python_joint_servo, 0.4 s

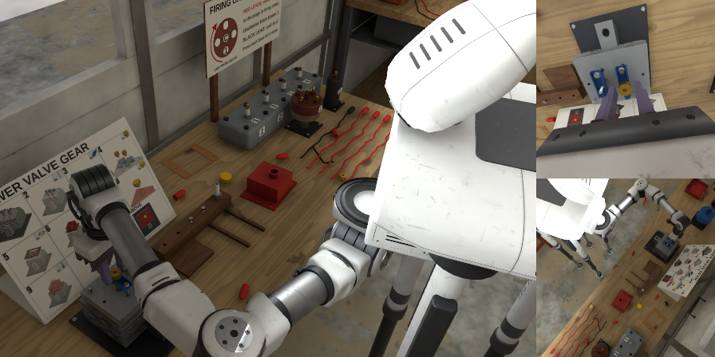R joints -71 98 78 104 80 99 159, 699 148 170, 0 0 -100, 25 97 0, 30. Torso joints 645. Base. Camera 256 667 957, 20 -74 -64, -95 -30 5
arm.servo_j([-1.233, 1.703, 1.369, 1.822, 1.389, 1.735, 2.776])
arm.gripper.move(0.030)
torso.move(0.645)
base.move(0.000, 0.000, 0.000)

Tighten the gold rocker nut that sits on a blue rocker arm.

arm.servo_j([-1.242, 1.745, 1.404, 1.821, 1.356, 1.689, 2.087])
